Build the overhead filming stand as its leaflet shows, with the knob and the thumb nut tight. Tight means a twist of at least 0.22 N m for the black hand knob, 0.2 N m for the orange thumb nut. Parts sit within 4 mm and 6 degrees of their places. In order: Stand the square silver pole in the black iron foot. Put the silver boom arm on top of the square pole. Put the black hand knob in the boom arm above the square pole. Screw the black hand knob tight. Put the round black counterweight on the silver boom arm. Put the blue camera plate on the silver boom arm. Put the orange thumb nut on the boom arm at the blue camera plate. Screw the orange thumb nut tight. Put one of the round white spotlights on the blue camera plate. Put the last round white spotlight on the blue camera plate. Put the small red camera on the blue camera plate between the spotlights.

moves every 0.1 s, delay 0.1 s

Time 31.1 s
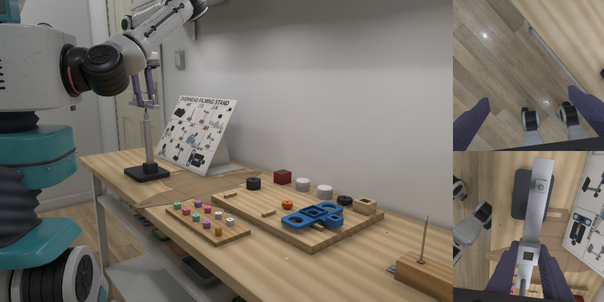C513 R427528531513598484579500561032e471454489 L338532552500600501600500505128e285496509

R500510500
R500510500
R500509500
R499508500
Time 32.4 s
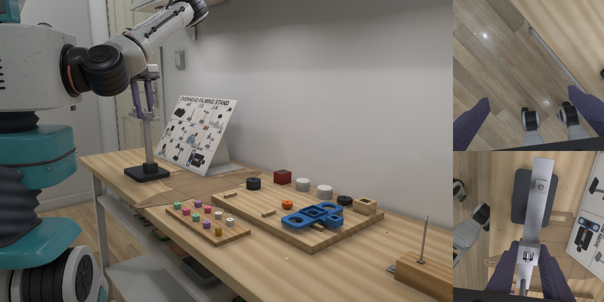C513 R427538530513598484580500561032e471456491 L338532552500600501600500505128e285496509

hold
R500501501500500501517
hold
hold
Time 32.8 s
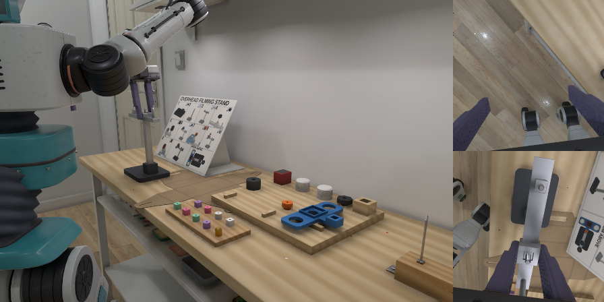C513 R427538531513598483580500560032e471456491 L338532552500600501600500505128e285496509

hold
hold
hold
hold
R500500500
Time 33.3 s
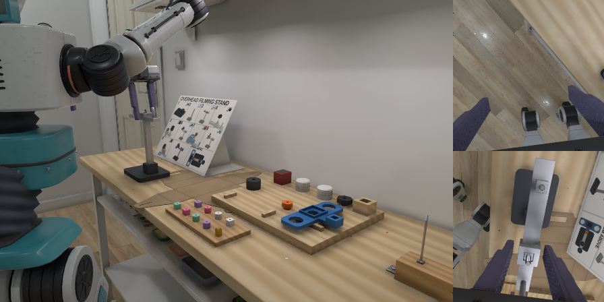C513 R427538531512598484580500561049e472457491 L338532552500600501600500505128e285496509

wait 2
R506482496
R515465490501500500521
R530465481
R544474474500499500500
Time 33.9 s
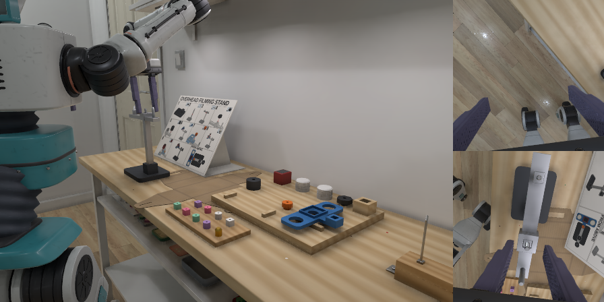C513 R431528528512598485580500561049e478454483 L337532552500600501600500505128e285496509

R551484473500499501500e540520460
R553491473501499501500
R555495472501498500500e533526456
R554496472501498500500e525523455
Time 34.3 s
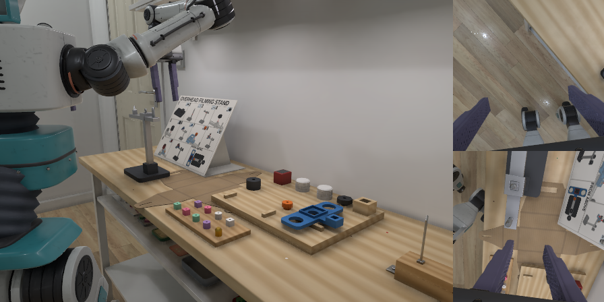C513 R457521514510599488578500562069e495465464 L338532552500600501600500505128e285496509

R541499477e517522466
R529501483e512523481
R524501486499499499500e510522486
R523501487e506513482
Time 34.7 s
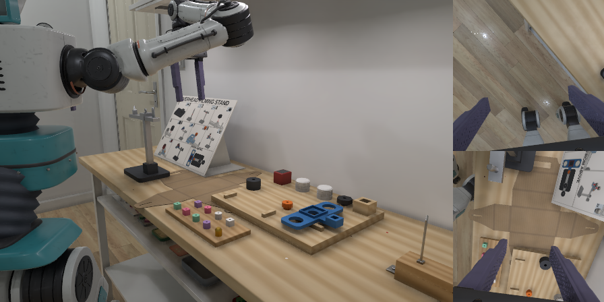C513 R472521506509599489577500563070e502477452 L337532552500600501600500505128e285496509

R524501487500499500500e503505478
R525502487e502502476
R524503487e501500475
R525504487501500500500e498493472
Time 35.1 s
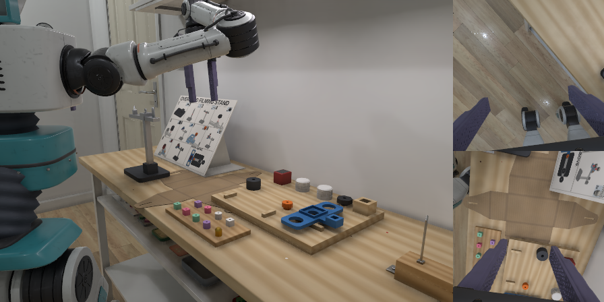C513 R481522501508599490577501564070e504479442 L338532552500600501600500505128e285496509

R527504486501499500500e493482466
R537505480501499500500e484468458
R548506475501499501500e477465455
R554507472502499501500e481480462
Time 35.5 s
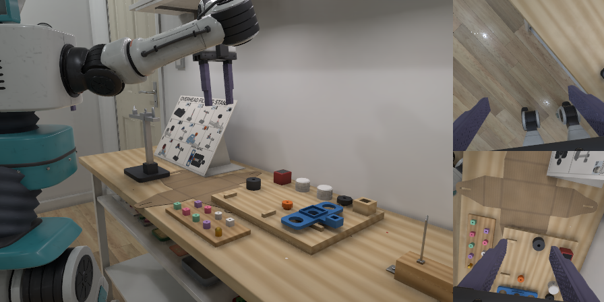C513 R496524494507599491576501565070e497468424 L338532552500600501600500505128e285496509

R554510471502498500500e489497471
R552513472502498501500e494504478
R550515473
R551517472501499500500
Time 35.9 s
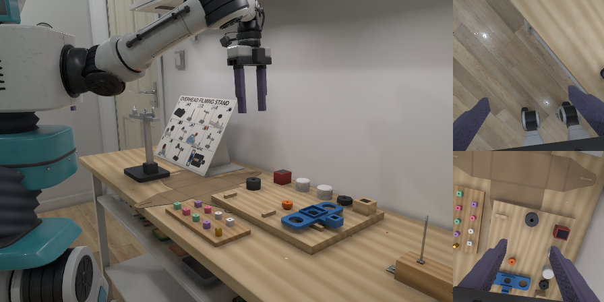C513 R523530479504600495574501567070e494468413 L338532552500600501600500505128e285496509

R552519471501498500500
R552521470501498501500
R551522471501498501500
R550526473501498500500
